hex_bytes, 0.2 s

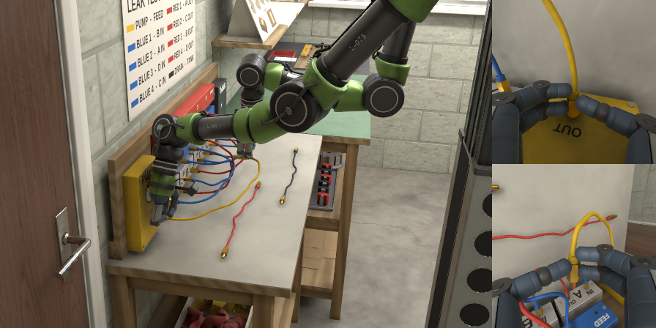R 13 595 1407, -10 87 -49, -17 -50 -85, 4, tips 0 -11 126, 12 10 131, -12 10 131. L -188 694 1243, -4 96 27, -25 26 -93, 4, tips 0 10 126, 12 -11 130, -12 -12 131. Base. Camera 1614, 1 40 92, 100 -2 0

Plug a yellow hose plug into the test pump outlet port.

8017FC7FE800800800FFF8008008008008008008008008007CC8007F77FC7987FCFFF800800800800800800800800800800800800
